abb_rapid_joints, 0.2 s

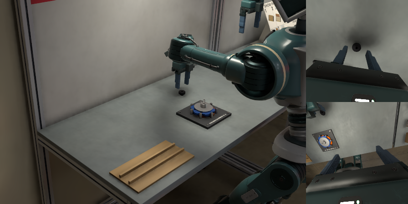R joints 127 52 -91 116 -57 105 -112, 339 -200 333, -1 0 -100, 0 -100 0, 110. L joints 90 4 -104 63 96 -77 59, 535 -6 56, 1 0 -100, 1 -100 0, 56. Torso joints 376. Base. Camera -495 1285 818, 61 -65 -46, -72 -69 3
T_ROB_R: MoveAbsJ [126.5,51.6,-90.9,115.6,-56.6,104.9,-111.8], vmax, fine, tool0;
T_ROB_R: g_MoveTo 110.0;
T_ROB_L: MoveAbsJ [90.2,4.1,-104.4,62.9,96.4,-77.1,58.7], vmax, fine, tool0;
T_ROB_L: g_MoveTo 55.6;
Set_torso [376.5];
Set_base [0.0,0.0,0.0];

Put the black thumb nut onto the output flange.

T_ROB_R: MoveAbsJ [126.3,51.7,-91.0,115.9,-56.8,104.6,-111.7], vmax, fine, tool0;
T_ROB_L: MoveAbsJ [88.4,4.2,-105.1,63.1,95.1,-75.5,59.1], vmax, fine, tool0;
Set_base [-0.1,0.0,0.0];
